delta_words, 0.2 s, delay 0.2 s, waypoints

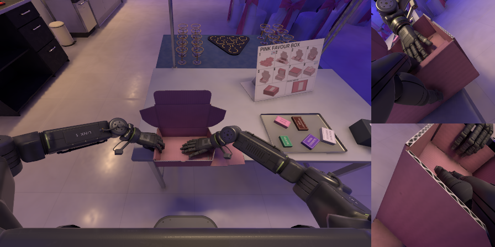R 67 652 300, -10 99 -8, -99 -9 12, 26, tips 47 87 63, 22 120 81, 3 130 84, -15 123 80, -33 103 72. L -136 602 300, 16 99 -1, -99 16 0, 12, tips 13 -38 105, 18 -60 108, 2 -64 107, -14 -60 106, -24 -59 92. Base. Head 0 53. Camera 1415, 0 80 60, 100 0 0

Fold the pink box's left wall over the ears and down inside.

R right 5 down 10 near 1 tipnear 1 tipright 2 close 15t501500500i500501499m498472522r500495506 L right 6 up 2 away 2 ccw 2 tipleft 5 close 12t501490496i499506499m500500500r501506499l501510499 B499500500
